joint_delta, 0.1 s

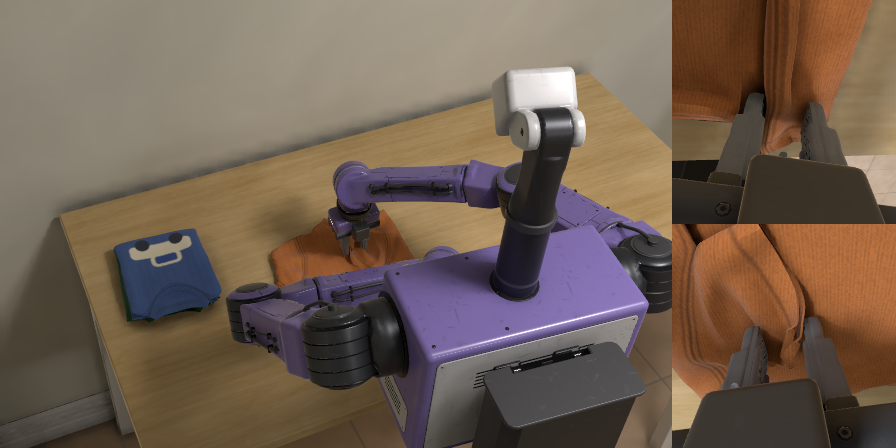R joints 78 -6 74 46 -77 -83 -103, 596 31 29, 17 -9 -98, -6 99 -10, 30. L joints 54 19 90 112 -97 -98 127, 307 -61 25, 1 -18 -98, 6 -98 18, 30. Torso joints 789. Base. Camera -710 537 1466, 67 -24 -70, -31 -95 3

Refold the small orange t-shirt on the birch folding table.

R495511514501509521479500 L527465479471553443541500 B500500500
